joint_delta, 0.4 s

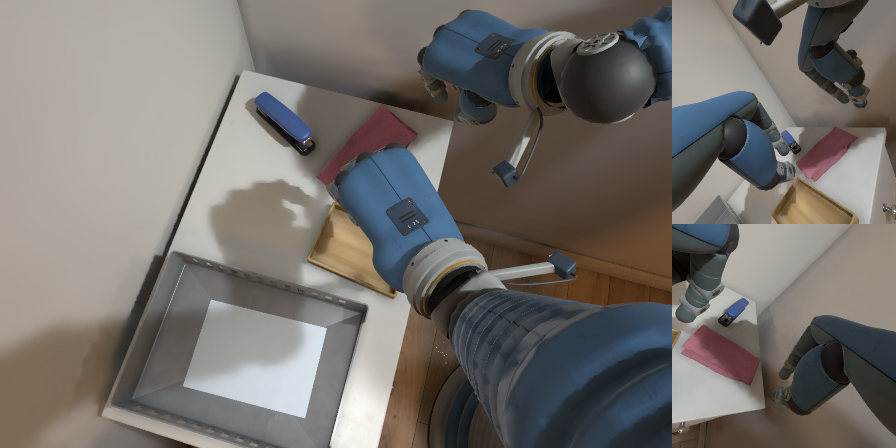R joints 110 5 60 92 -117 -64 81, 745 47 169, 12 -23 -97, 97 22 6, 7, tips 26 51 198, 29 98 200, 11 70 120, -18 64 106. L joints 138 11 9 132 9 52 -15, 660 240 171, 34 -3 -94, -94 -2 -34, 6, tips 27 -52 198, 29 -97 200, 11 -70 120, -18 -65 107. Torso joints 304. Camera 469 417 817, 27 -15 -95, -49 -87 0

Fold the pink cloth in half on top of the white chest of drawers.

R502500500503501498501501t500500500i500500500m500500500r500500500 L504500500502501497500501t500500500i500500500m499500500r500500500
